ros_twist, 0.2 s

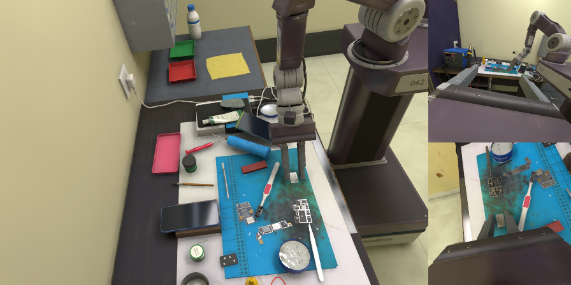R 282 -441 22, 55 0 -83, 0 -100 -1, 27. L 411 102 232, -3 -100 -7, -99 4 -11, 110. Camera 744 -611 699, -67 -4 -74, 6 99 -11

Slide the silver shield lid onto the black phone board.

right_twist: {linear: {x: 0.001, y: 0.003, z: -0.004}, angular: {x: 0.00, y: 0.00, z: 0.00}}
right_gripper: {position: 0.027}
left_twist: {linear: {x: 0.000, y: 0.000, z: 0.000}, angular: {x: 0.00, y: 0.00, z: 0.00}}
left_gripper: {position: 0.110}
